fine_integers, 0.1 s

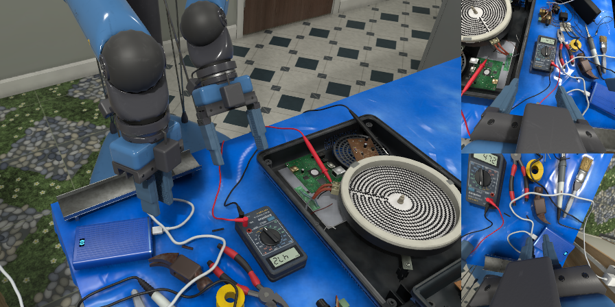R 661 -236 812, 15 -3 -99, 45 -89 9, 20. L 619 -64 808, 61 -1 -80, -3 -100 0, 78. Camera 1073 -355 1287, -64 38 -67, 50 86 2
66055,-23590,81167,29860,7210,2119,2042,61926,-6397,80837,29704,-419,10016,7800

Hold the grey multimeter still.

67117,-23036,80319,29457,8215,2561,2042,62903,-6998,78726,29135,-522,11368,7800
